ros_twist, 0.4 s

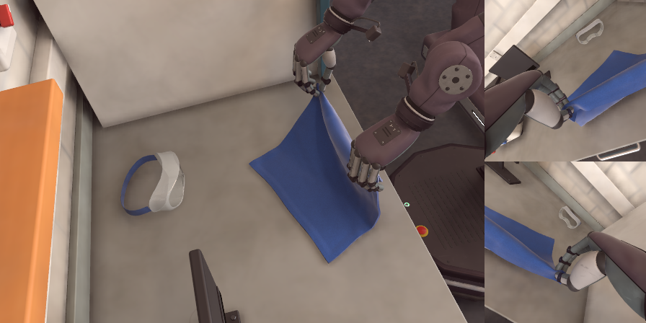R 588 45 149, 0 0 -100, 100 9 0, 0, tips 18 33 140, 23 47 142, 9 46 142, -13 43 136, -27 45 121. L 565 317 149, 0 0 -100, -100 -8 0, 0, tips 18 -41 137, 16 -56 141, 3 -48 139, -12 -46 136, -27 -48 121. Camera 821 816 865, -2 -65 -76, -97 20 -14

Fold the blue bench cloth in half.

right_twist: {linear: {x: 0.003, y: -0.018, z: 0.007}, angular: {x: 0.00, y: 0.00, z: 0.00}}
right_gripper: {position: 0.000}
right_thumb: {thumb_x: 0.000, thumb_y: 0.000, thumb_z: 0.000}
right_index: {index_x: 0.000, index_y: 0.000, index_z: 0.000}
right_middle: {middle_x: 0.000, middle_y: 0.000, middle_z: 0.000}
right_ring: {ring_x: 0.000, ring_y: 0.000, ring_z: 0.000}
right_little: {little_x: 0.000, little_y: 0.000, little_z: 0.000}
left_twist: {linear: {x: 0.004, y: -0.016, z: 0.007}, angular: {x: 0.00, y: 0.00, z: 0.00}}
left_gripper: {position: 0.000}
left_thumb: {thumb_x: 0.000, thumb_y: 0.000, thumb_z: 0.000}
left_index: {index_x: 0.000, index_y: 0.000, index_z: 0.000}
left_middle: {middle_x: 0.000, middle_y: 0.000, middle_z: 0.000}
left_ring: {ring_x: 0.000, ring_y: 0.000, ring_z: 0.000}
left_little: {little_x: 0.000, little_y: 0.000, little_z: 0.000}
